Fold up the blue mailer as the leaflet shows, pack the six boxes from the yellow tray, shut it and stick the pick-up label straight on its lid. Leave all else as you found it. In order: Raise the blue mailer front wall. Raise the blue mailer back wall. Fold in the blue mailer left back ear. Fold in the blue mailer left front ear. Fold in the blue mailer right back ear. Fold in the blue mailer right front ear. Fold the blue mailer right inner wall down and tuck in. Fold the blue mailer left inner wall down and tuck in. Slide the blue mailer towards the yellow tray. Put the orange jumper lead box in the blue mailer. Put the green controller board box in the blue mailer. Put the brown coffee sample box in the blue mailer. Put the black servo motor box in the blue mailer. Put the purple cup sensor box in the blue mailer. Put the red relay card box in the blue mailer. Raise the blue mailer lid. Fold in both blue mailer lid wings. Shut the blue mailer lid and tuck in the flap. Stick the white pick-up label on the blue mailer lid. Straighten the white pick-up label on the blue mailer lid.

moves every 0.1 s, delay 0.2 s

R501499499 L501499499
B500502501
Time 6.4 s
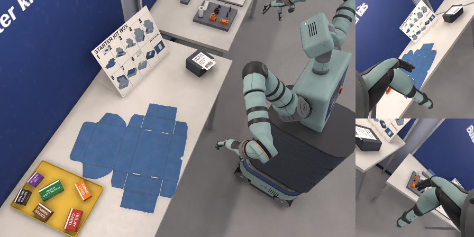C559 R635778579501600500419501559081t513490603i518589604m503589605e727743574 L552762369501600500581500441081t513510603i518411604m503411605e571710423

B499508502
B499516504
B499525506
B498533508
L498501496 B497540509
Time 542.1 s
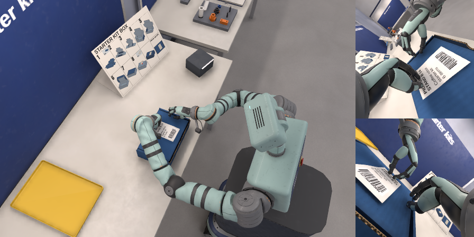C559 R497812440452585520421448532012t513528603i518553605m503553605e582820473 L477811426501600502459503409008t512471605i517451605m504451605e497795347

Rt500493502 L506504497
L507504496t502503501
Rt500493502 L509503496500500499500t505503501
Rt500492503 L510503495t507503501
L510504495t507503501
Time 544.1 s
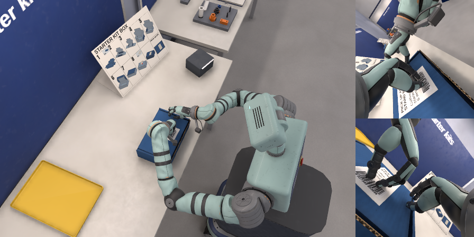C559 R497811440451585520421447532014t513527604i518553605m503553605e582820473 L494812418501600502459503409007t515471605i517451605m504451605e498804337

L506503497t500504501
L505502497
Rt500486502
L502503499
hold
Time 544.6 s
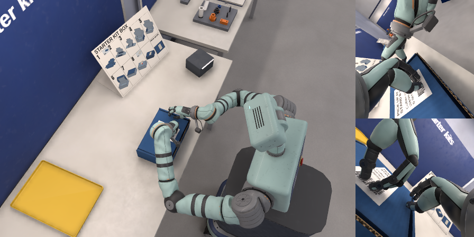C559 R497811440451585520421447532014t513527604i518553605m503553605e582820473 L497812417501600502459503409007t512471604i517451605m504451605e498805335

hold
Rt500486502
hold
Rt500485502 L501502499t504511501i500494500m500493500
L501500498t504518500i500488500m500488500
L501499498t504526499i500483500m500483500
Lt503526498
Lt501519497
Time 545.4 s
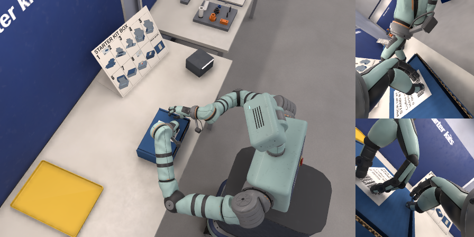C559 R497811440451585520421447532014t513526604i518553605m503553605e582820473 L497812417501600502459503409024t515480605i517443605m504443605e498805334

Rt500485502 Lt499505499i500497500
L501500500t498493501
L501502500t498489502
Rt500484502 L500502500
L498502501t499490500
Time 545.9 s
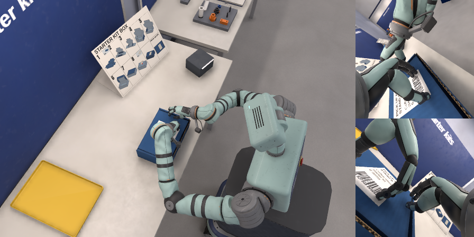C559 R497811440451585520421447532014t513526604i518553605m503553605e582820473 L497812416502600502459503409052t515498604i517433605m504433605e498805334

L495502503t497489500
L493502504t496488500
L491502504t494488500
L489502505t491487500
L489502506t490487499
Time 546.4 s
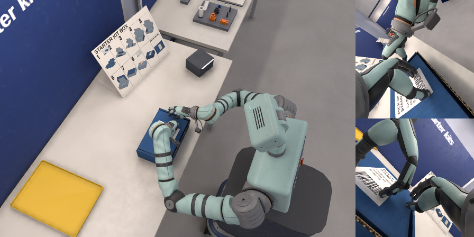C559 R497811440451585520421447532014t512526604i518553605m503553605e582819473 L495812417502600502460502409049t519494604i517433605m504433605e498804335

L489502506t489487499
Rt501484501 L489502507t488487498
L489502507t488486498
L490502507t490487498
L490501506
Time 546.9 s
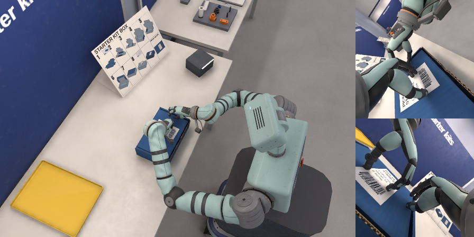C559 R497811440451585520421447532015t511526604i518553605m503553605e582819473 L490812420502600501460502408044t513490604i517433605m504433605e497802338

Rt503485502 L490501505t494491499
L490502505t496494499
Rt504486502 L490502505
L490501506t498498500
L490501506t498500500
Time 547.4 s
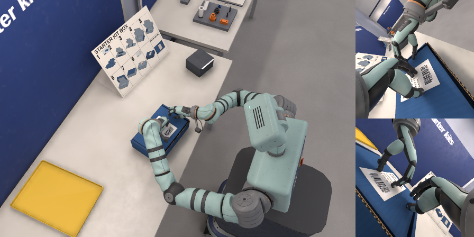C559 R497811440451585520421447532016t511525604i518553605m503553605e582819473 L484812422502600502459502409038t509483604i517433605m504433605e497799341

Rt505487502 L490501505t499501500
L491501504t499503500
L492501503t499504501
Rt505488503 L493501502t499506501
L494502501t499506501
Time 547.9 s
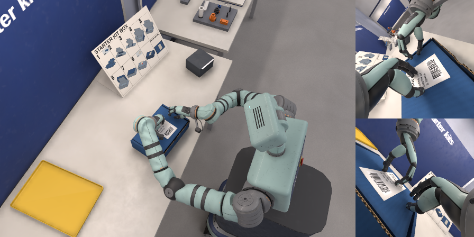C559 R497811440451585520421447532015t512525604i518553605m503553605e582819473 L479812425502600502459502409037t511483604i517433605m504433605e497796345

L496502500t497507500
Rt505488502 Lt496507500
L498502499t496508500
Lt496508500m500499501
Rt505488501
R499500498t505483501i500504500m500505500 L499499498t497512500i500495500m499494501
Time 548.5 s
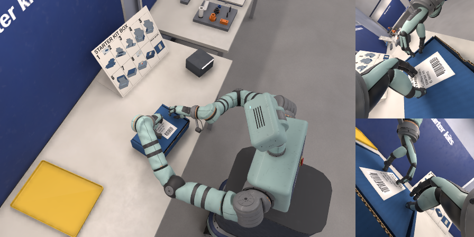C559 R497811440451585520421447532014t512526605i518553605m503553605e582819473 L477812426502600502459503409041t513486604i517433605m504433605e497795346

R499494498t506476499i500510500m500511500 L499495498t498516499i500492500m499489500
R499490498t505469498i500515500m500515500 L499489498t500511499m499488500
R501489499t503468495i500516500m500516500 L501484498t502502500m500494500
R503487499t501475495 L502479496t503496500m501500500e499491503
R503484500t499485496 L501474494t502495501m500502500
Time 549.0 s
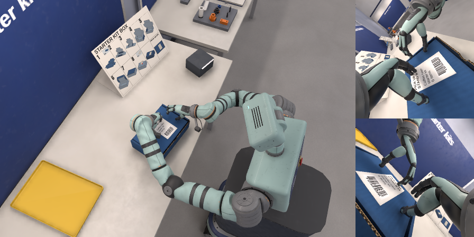C559 R496808440452585520421448531047t518505605i518564606m503564606e581819473 L476809426502600502459503409065t510502604i518426605m503423605e497794346

R502481501t496508502e492492502 L499475489502497500500m500502500
R502479502500501500500t495516504i500501500 L497481480504492500500
R503480504500502501500t496517503 L496486473505490499500
R505483508501503502500 L495489470506489499500
R508486512501504502500t499505500 L495491470506489499500
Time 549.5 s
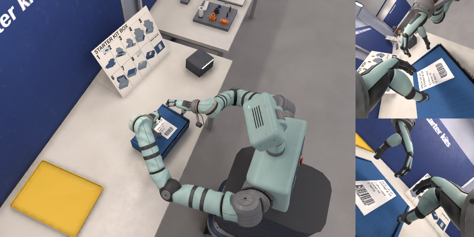C559 R498799441452585520421448532062t514498604i518573605m503573605e577816472 L475798420501600507467507406060t512497605i518425605m503424605e494791342

R510489514501505502500 L495492470506489500500
R511491515502506502500 L495492471506489500500
R511492516502507502500e506498506 L497492471506489499500e503513474
R510493516502506502500 L497492471506489499500
R510493517501506502500 L496491471506489499500
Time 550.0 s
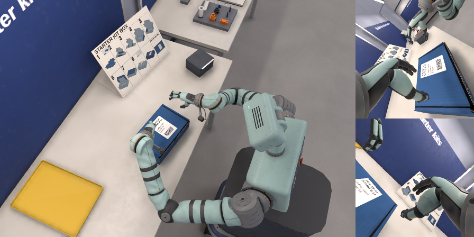C559 R502793449450583526426444538055t513505605i518573605m503573605e578816473 L472793404499598519488519403060t512497605i518425605m503424605e492797323

R511493517501506502500 L495491471506489499500
R511492516502506502500 L494491472506489500500
R510492515502506502500 L495491472506489500500e507509478
R510492515501506502500 L496491471505489500500
R510492515501506502500e507497506 L496491472505489499500
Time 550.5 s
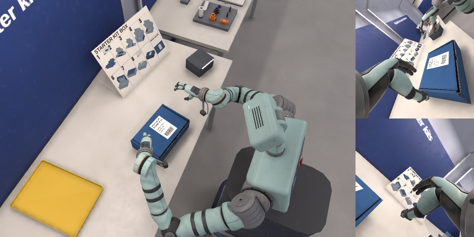C559 R507789458450580534433440544055t513505605i518573605m503573605e582816476 L469788388494595530509531405060t512497605i518425605m503424605e495803307

R509493514501505502500 L497492475505490499500
R508494511501504502500 L498494480504492500500
R506495508501504501500 L498495485503495500500e505506493
R503497505 L498496491502497500500
hold
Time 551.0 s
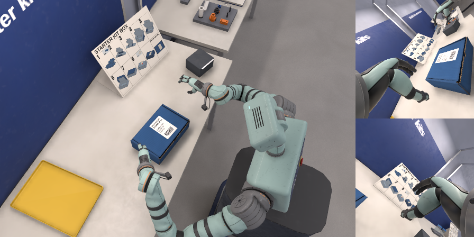C559 R512786466451578540440437549055t513505605i518573605m503573605e586815479 L467785375488592537526539412060t512497605i518425605m503424605e499806295

hold
hold
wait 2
R502498499 L501499500
L501499501
hold
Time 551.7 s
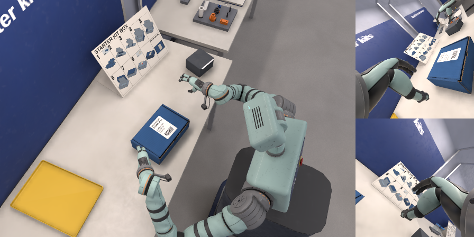C559 R512786467452577541441437550055t513505605i518573605m503573605e586815479 L466784374488592538528540413060t512497605i518425605m503424605e500807294

R502499500
hold
hold
hold
hold
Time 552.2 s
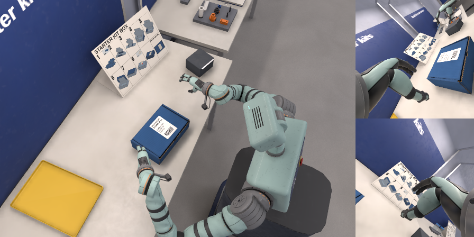C559 R513786466452577541441437550055t513505605i518573605m503573605e586816479 L466785374488592538528540413060t512497605i518425605m503424605e500807294

hold
hold
hold
hold
hold
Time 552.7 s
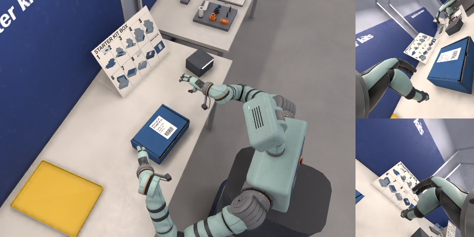C559 R513786466452577541441437550055t513505605i518573605m503573605e586816479 L466785374488592538528540413060t512497605i518425605m503424605e500807294

done
